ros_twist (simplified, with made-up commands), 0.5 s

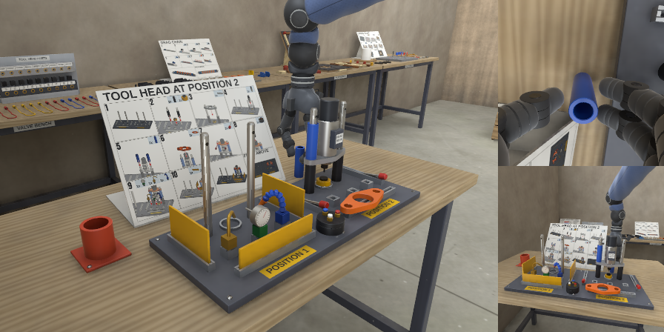R 958 -334 870, 0 0 -100, -98 -19 0, 34, tips 0 -29 176, 15 27 178, -15 28 178. Base. Camera 180 291 1213, 80 -48 -36, -51 -86 0

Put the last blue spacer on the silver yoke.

twist: {linear: {x: 0.001, y: 0.000, z: -0.003}, angular: {x: 0.00, y: 0.00, z: 0.00}}
gripper: {position: 0.023}
thumb: {thumb_x: 0.000, thumb_y: 0.014, thumb_z: 0.000}
index: {index_x: 0.000, index_y: -0.012, index_z: -0.001}
middle: {middle_x: 0.000, middle_y: -0.011, middle_z: -0.001}
cmd_vel: {linear: {x: 0.000, y: 0.000}, angular: {z: 0.000}}
